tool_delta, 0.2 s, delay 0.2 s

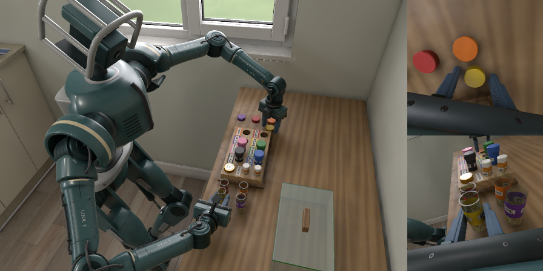R 15 904 688, 33 33 88, 94 0 -35, 29. L 238 936 1074, -2 100 2, 70 3 -71, 52. Base. Camera 1752, -3 67 74, 100 5 0

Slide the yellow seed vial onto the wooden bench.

R489501504500500500519 L476501437500500500500 B500500500
